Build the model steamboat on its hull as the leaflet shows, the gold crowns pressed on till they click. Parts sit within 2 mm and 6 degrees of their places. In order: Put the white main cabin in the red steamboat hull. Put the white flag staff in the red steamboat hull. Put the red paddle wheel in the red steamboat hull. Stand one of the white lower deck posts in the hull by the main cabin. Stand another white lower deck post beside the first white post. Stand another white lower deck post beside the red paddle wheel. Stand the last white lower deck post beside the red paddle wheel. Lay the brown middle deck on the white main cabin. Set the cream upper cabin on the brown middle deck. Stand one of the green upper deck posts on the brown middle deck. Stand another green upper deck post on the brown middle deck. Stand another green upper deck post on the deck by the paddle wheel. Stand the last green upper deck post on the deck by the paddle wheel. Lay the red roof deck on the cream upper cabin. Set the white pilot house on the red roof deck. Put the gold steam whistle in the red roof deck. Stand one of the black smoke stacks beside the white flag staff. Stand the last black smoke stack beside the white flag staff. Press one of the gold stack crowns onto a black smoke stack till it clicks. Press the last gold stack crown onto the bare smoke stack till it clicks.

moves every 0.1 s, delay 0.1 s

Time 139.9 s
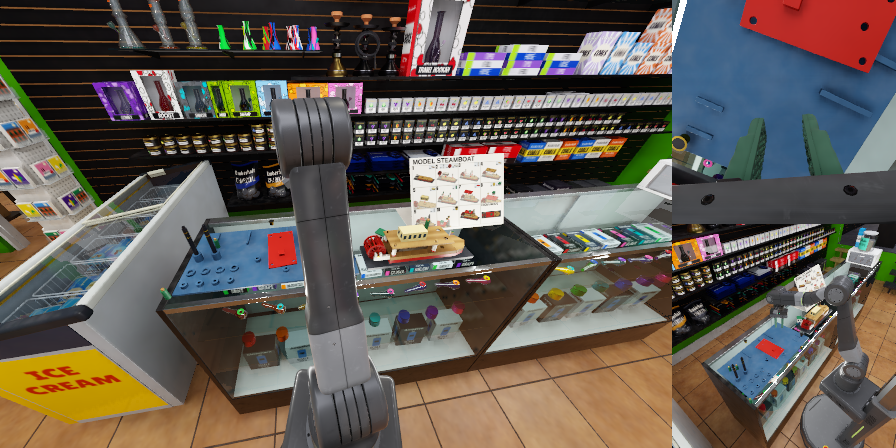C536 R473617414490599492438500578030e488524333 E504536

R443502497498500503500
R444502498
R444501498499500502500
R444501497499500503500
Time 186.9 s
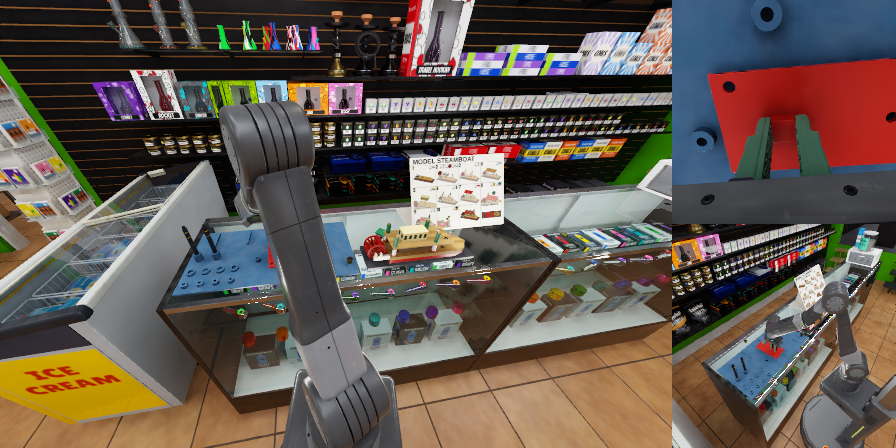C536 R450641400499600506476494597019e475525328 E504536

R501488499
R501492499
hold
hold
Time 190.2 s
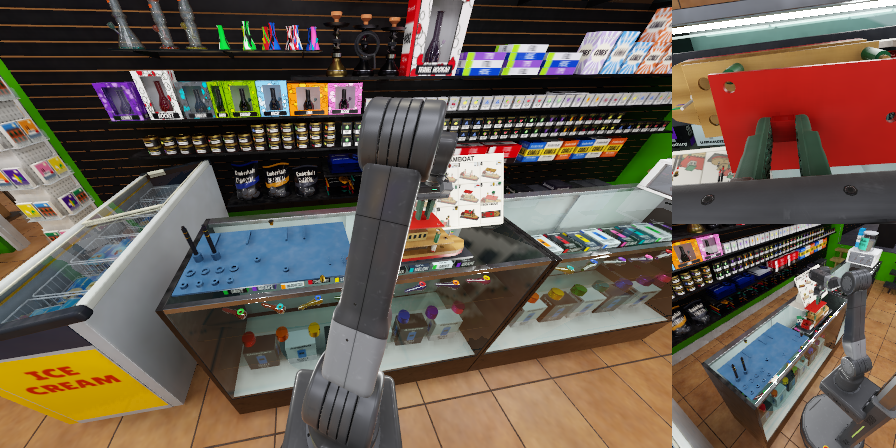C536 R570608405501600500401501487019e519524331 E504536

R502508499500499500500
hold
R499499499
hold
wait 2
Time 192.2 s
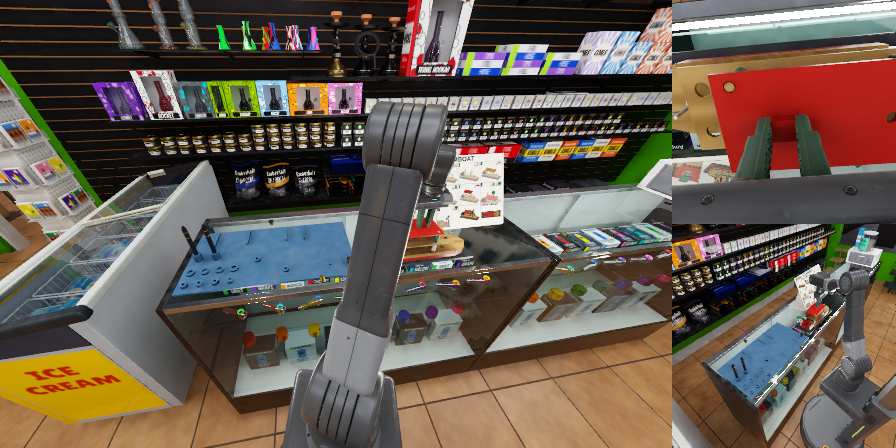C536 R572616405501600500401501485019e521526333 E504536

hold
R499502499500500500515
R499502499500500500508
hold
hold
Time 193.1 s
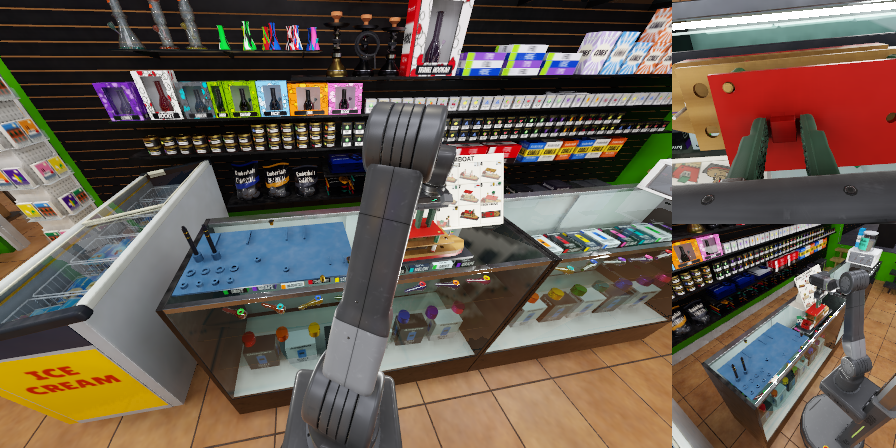C536 R572616405501600500401501485027e521526334 E504536

hold
hold
R498493500
R496486502500499500500
R488484508500495500500
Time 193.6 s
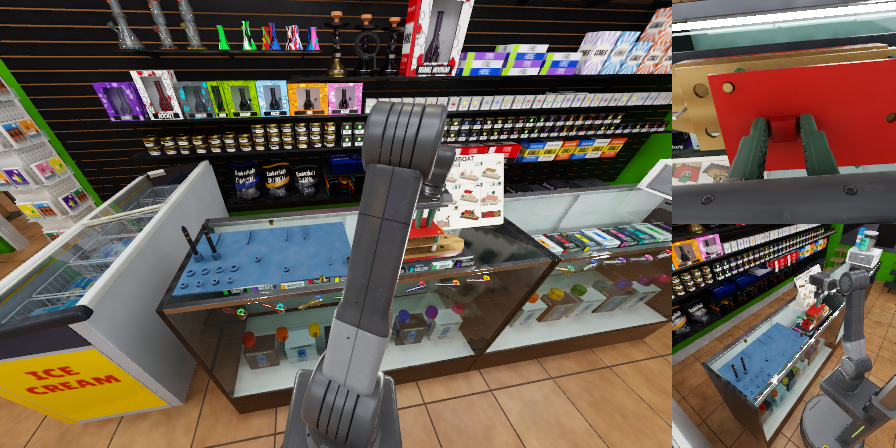C536 R571616405502600500401502485027e521525333 E504536

R478487514500490500500
R470492520500486500500
R466495523500484500531
R465498524500483501500
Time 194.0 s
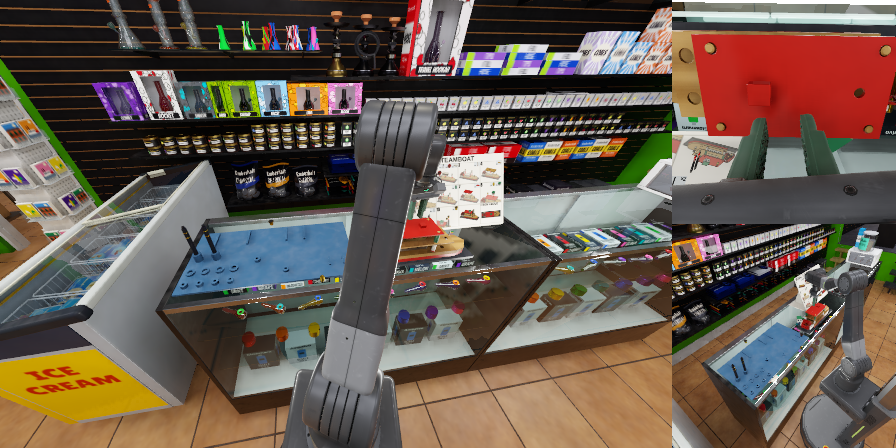C536 R563610411502600500404502472027e518525334 E504536

R466501524500483501500
R469508521500484500500
R473514518500485500500
R480522513500485501500
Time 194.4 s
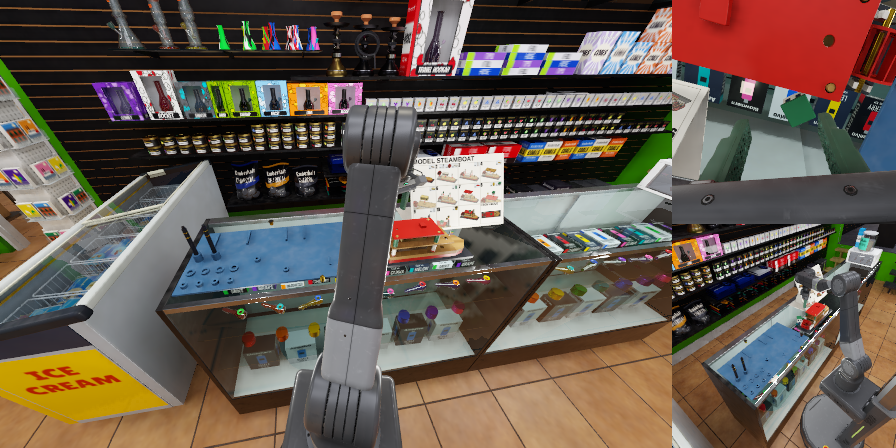C536 R549611422501600500414501450058e513528340 E504536

R486530509500485501500
R492535504500485501500
R496535501500485500500
R499529500500488500500
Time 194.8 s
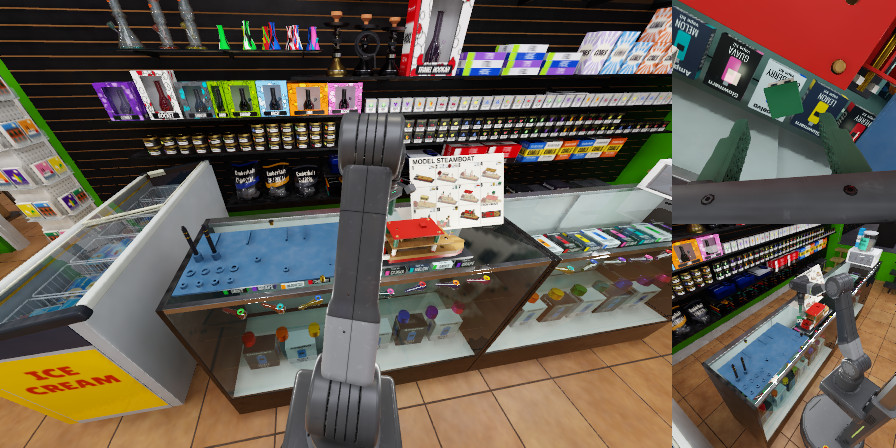C536 R543624426500600499427500432058e512531346 E504536

R499521499501492500500
R500511499
R500503498500499500500
hold
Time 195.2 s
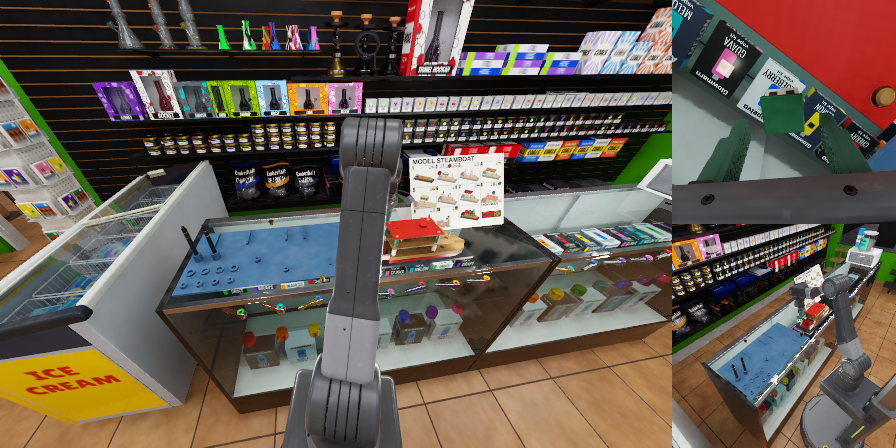C536 R543633426500600500436500423058e512533349 E504536

hold
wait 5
R500508500501501500500
R500517500
R499519500
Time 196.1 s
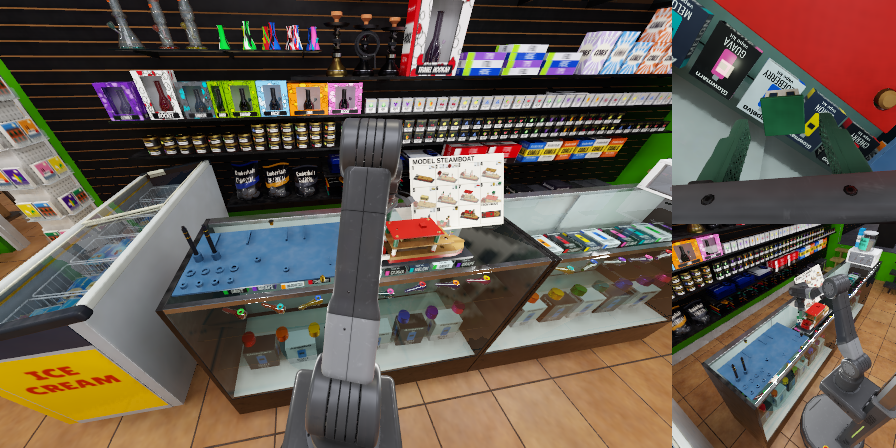C536 R543635426500600500436500423058e512534350 E504536

R499514500
R499507499
hold
hold
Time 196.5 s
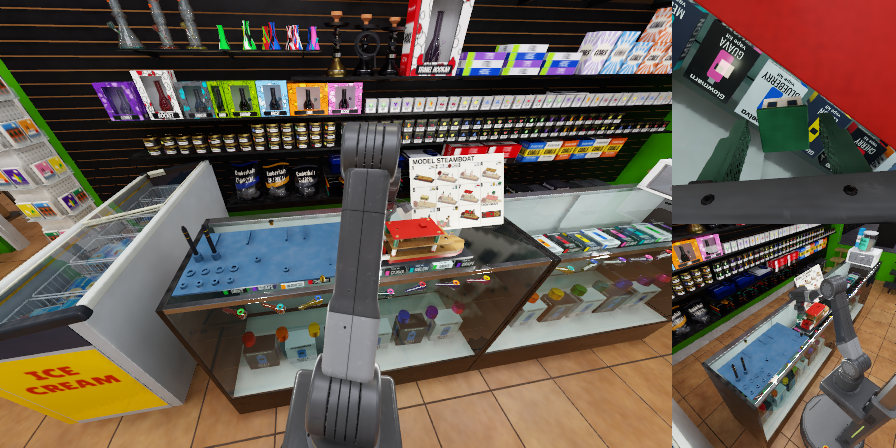C536 R543641427500600500436500423058e513536352 E504536

R500499499500500500471
hold
hold
hold
hold
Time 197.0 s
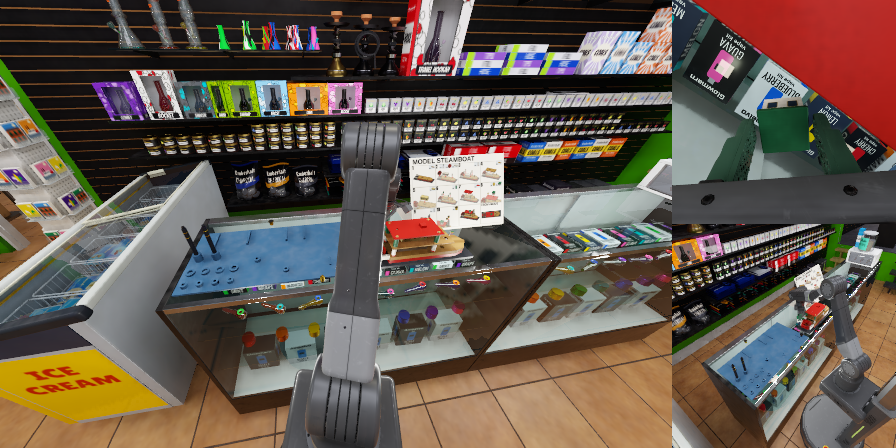C536 R543641427500600500436500423039e513536352 E504536

hold
hold
R500495499
R500490499
R499487499
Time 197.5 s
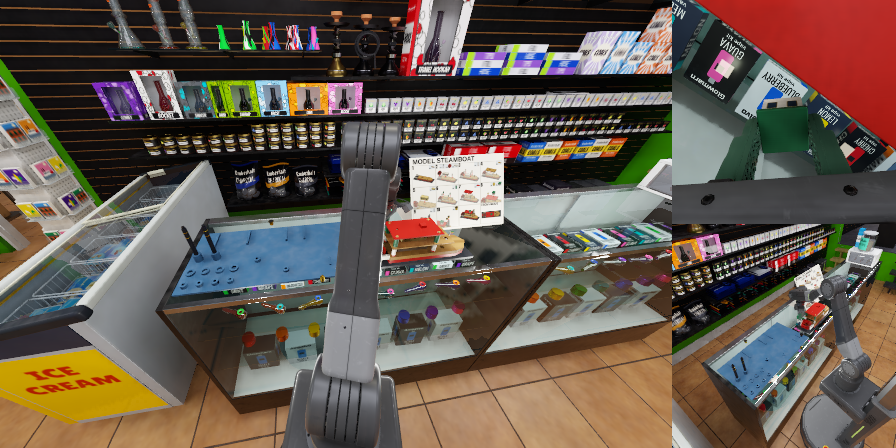C536 R543640427500600500436500423039e513535352 E504536

R499488499
R500492499
R500496499
hold
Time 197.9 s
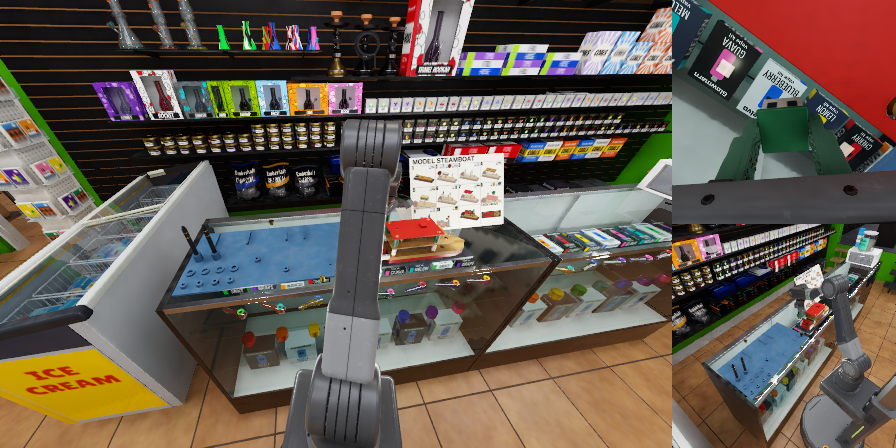C536 R543636427500600500436500423039e512534350 E504536

hold
R499487499500504500500
R499473499500509500500
R500459499500513500500
R500453499500515500500
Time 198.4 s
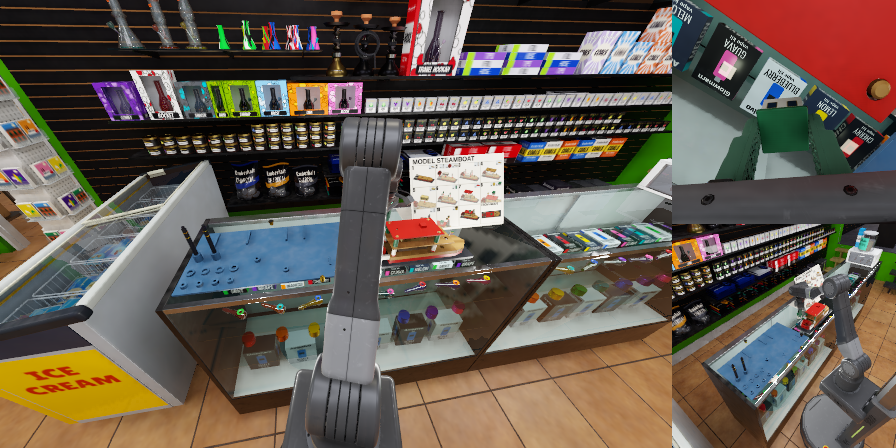C536 R543631427500600500431500428039e512533348 E504536

R503452496500516500500
R507456493500515500500
R513464489500513500500
R519471485500513500500
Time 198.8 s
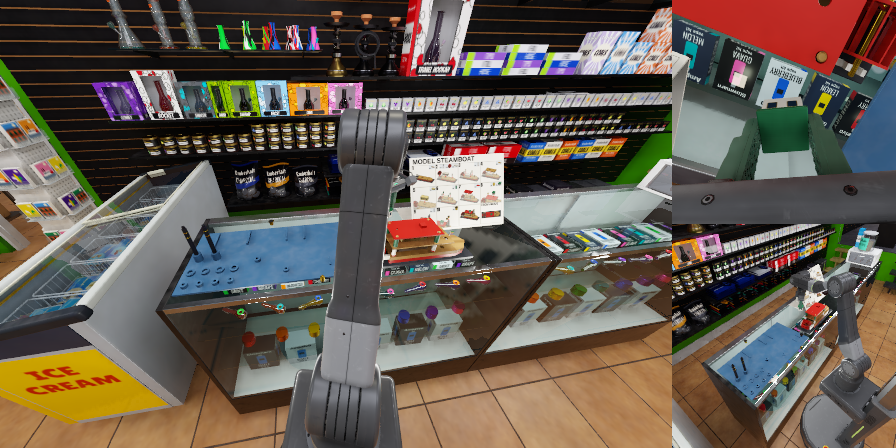C536 R544611425500600500417500445039e512528342 E504536

R526479480500513500500
R531485475500514500500
R536492471499515500500
R539495470499516500500
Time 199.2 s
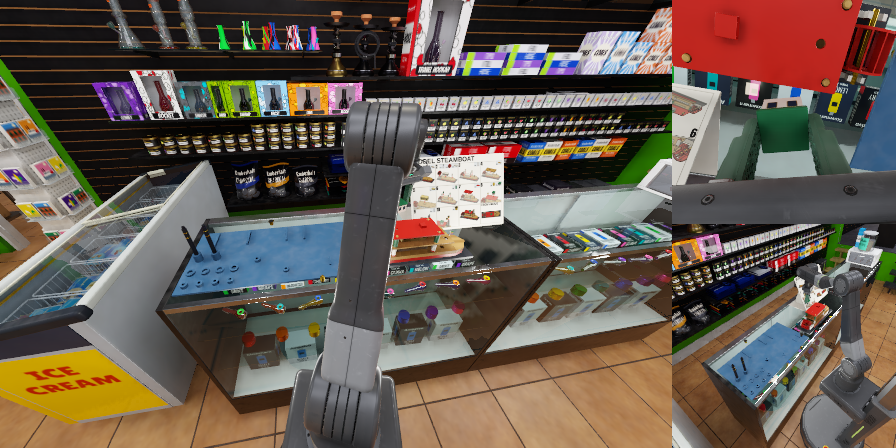C536 R555602418500600501407500462039e515525335 E504536

R535500473500515500500
R527504478500512499500
R516509486500507499500
R507512493
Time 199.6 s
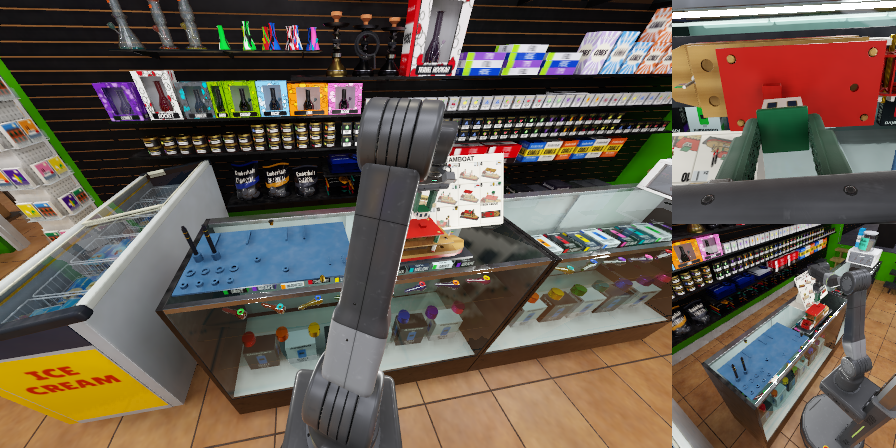C536 R569602407500600500401500483039e519524331 E504536

R502508497500501500500
hold
hold
hold
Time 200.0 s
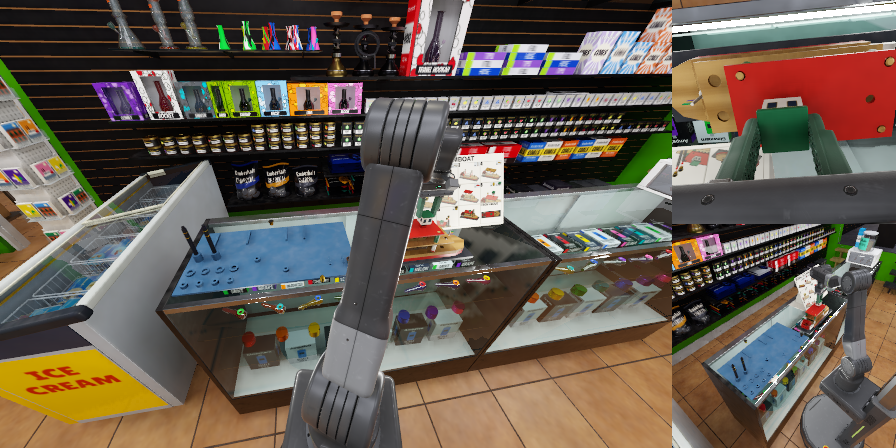C536 R571605405500600500401500486039e520524331 E504536

hold
R499503499
R499507499501499500500
R499508499
R499506499
R499506499
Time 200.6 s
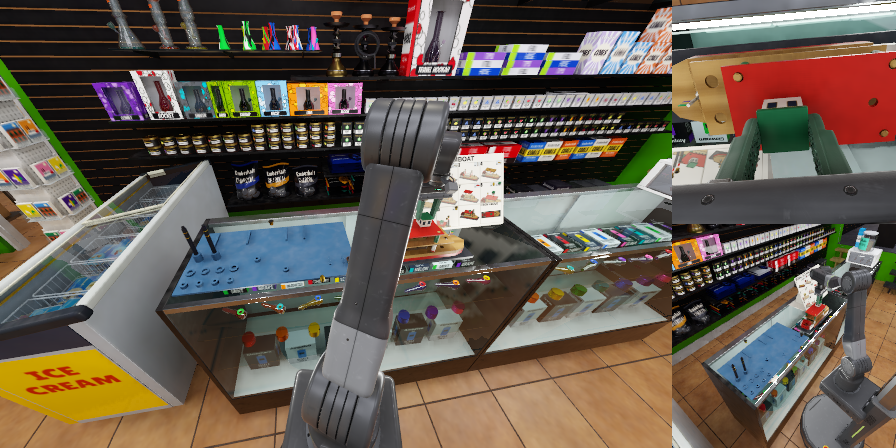C536 R571608405500600501401500485039e520524331 E504536

R499507499
R499505499
hold
R499500499
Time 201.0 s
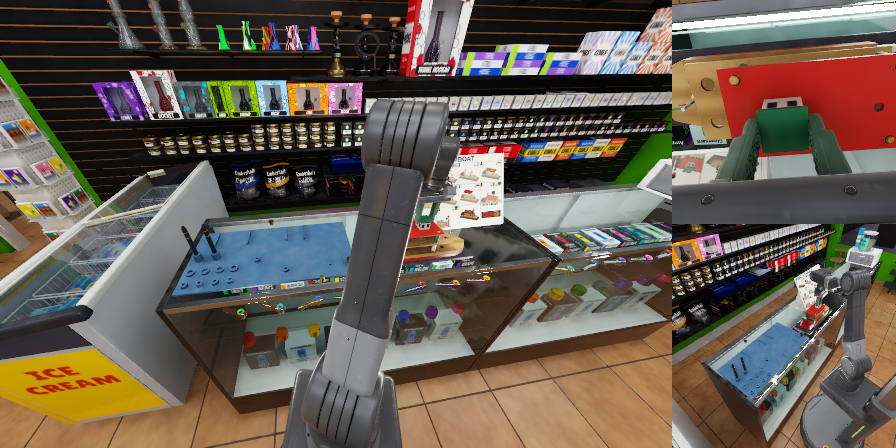C536 R571611405500600501401500485039e521525332 E504536

hold
R499500499500500500514
R499500499500500500509
hold
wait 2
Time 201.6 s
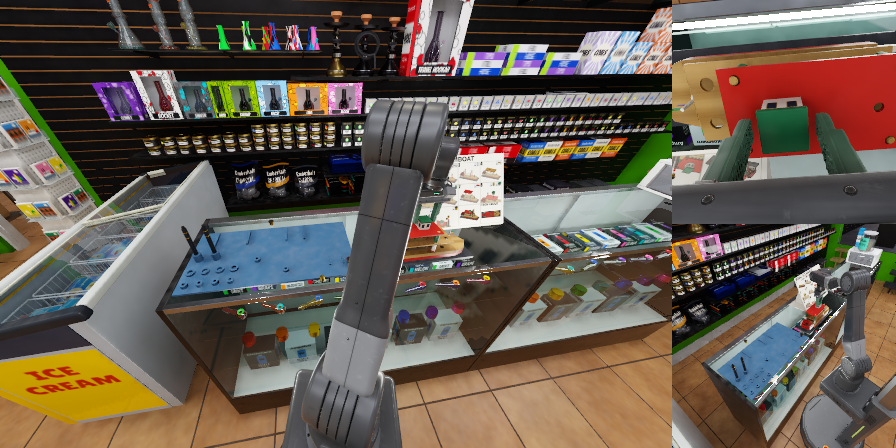C536 R571611405500600500401500485053e521525332 E504536

hold
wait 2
R498489498
R495481497
R485481493
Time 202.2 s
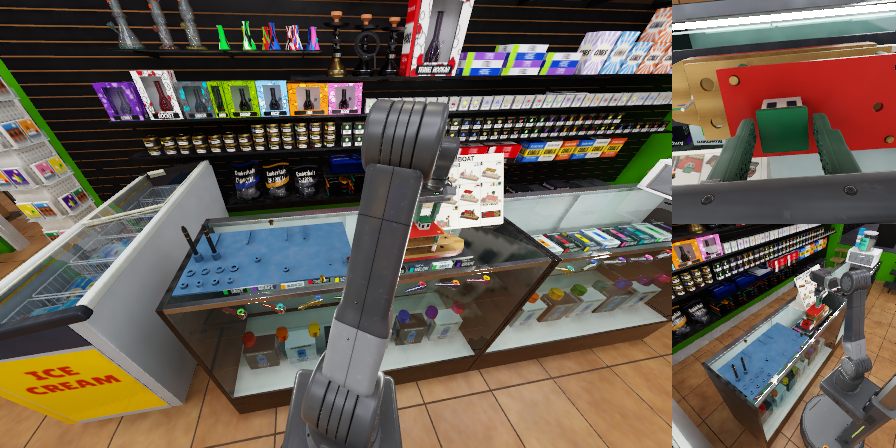C536 R571609405500600501401500485048e520524331 E504536

R474487489500500500483
R462495484
R455502481
R451507480
